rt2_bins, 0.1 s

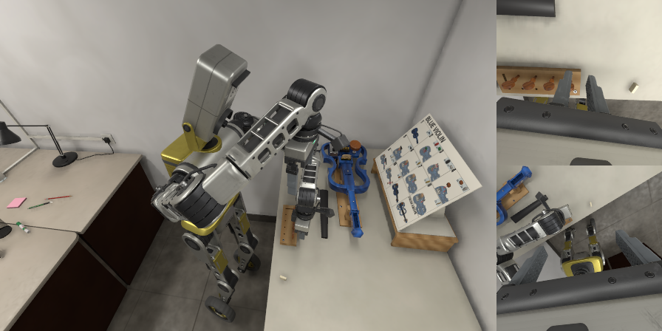R 397 -72 495, 0 0 -100, 0 -100 0, 110. L 396 21 97, 0 0 -100, 12 -99 0, 24. Base. Camera 524 -513 931, -40 63 -66, 88 47 -9

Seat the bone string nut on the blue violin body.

0 128 128 128 128 128 128 0 126 108 126 127 127 126 200 128 128 128
